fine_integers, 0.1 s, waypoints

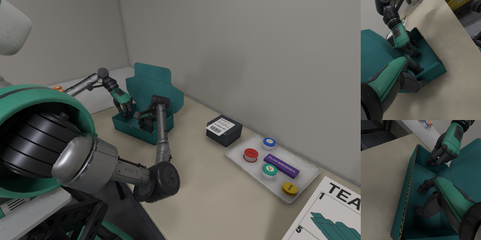R 497 -44 17, 1 1 -100, 27 96 1, 40, tips 15 19 124, 24 73 125, 6 74 125, -10 41 64, -21 39 58. L 512 117 49, 1 1 -100, 1 100 1, 6, tips 15 -36 124, 25 -57 125, 6 -57 125, -10 -40 62, -21 -39 56. Base. Camera -36 -558 576, 70 43 -57, 51 -86 -2
49679,-4356,1707,4352,31059,102,3963,1461,1911,12365,2356,7301,12516,621,7447,12459,-955,4059,6402,-2118,3927,5809,51165,11662,4907,131,31358,81,615,1517,-3627,12389,2482,-5741,12549,560,-5742,12483,-967,-3990,6248,-2105,-3915,5622,0,0,0

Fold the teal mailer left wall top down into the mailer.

49579,-4568,-25,4284,31122,-43,3954,1481,1941,12377,2378,7488,12562,618,7464,12463,-960,4058,6349,-2102,3931,5836,51172,11563,5075,176,31385,86,848,1536,-3613,12379,2484,-5857,12528,484,-5865,12449,-975,-4004,6288,-2077,-3916,5664,-2,4,4
